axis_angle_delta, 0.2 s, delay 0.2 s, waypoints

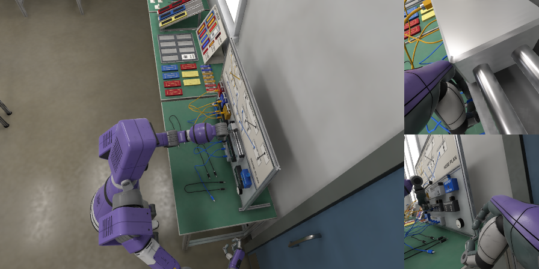R 474 -264 120, -10 86 -50, 80 37 47, 12, tips 18 28 106, 18 66 108, 6 43 74, -10 40 66. L 571 310 150, 21 -33 -92, 2 -94 34, 0, tips 18 -35 107, 19 -55 108, 7 -46 63, -10 -43 56. Base. Camera 167 -446 1576, 17 50 -85, 98 -19 8

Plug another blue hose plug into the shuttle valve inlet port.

right position: 0.1 0.0 -0.1; gripper: 1.2; thumb: 0.0 0.0 0.0; middle: 0.0 0.0 -0.1; ring: 0.0 0.0 -0.1
left position: 1.0 0.1 -0.1; rotation: 0.09 -1.00 0.00 1.1; gripper: 0.0; thumb: 0.4 -2.4 -1.7; index: 0.5 2.1 -1.6; middle: 0.0 0.0 -0.1; ring: 0.0 0.0 0.0
base: 0.0 0.1 0.0
